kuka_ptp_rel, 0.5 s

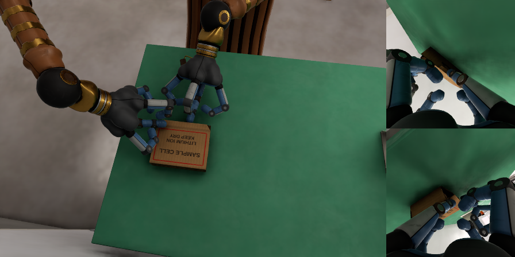R joints 61 56 -109 90 93 -61 -82, 571 -143 54, -14 60 -79, -24 75 61, 10, tips 0 5 176, 34 0 133, 0 35 132, -34 0 132. L joints -22 -15 -21 106 -40 -48 46, 532 -65 37, 79 -14 -59, -59 9 -80, 14, tips 0 0 179, 34 0 132, 0 -34 132, -34 0 132. Torso joints 519. Base. Camera 833 14 708, -37 -9 -93, -15 99 -3

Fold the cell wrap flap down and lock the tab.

R: PTP_REL {A1 -0.05, A2 -0.01, A3 0.04, A4 -0.10, A5 0.05, A6 -0.03, A7 -0.05}
R: GRIP(36.5)
R: SET_thumb({thumb_x 0.0, thumb_y -5.8, thumb_z 1.7})
L: PTP_REL {A1 0.16, A2 0.92, A3 0.25, A4 -0.67, A5 0.73, A6 0.03, A7 -0.51}
L: GRIP(14.9)
L: SET_thumb({thumb_x 0.0, thumb_y 1.1, thumb_z 0.0})
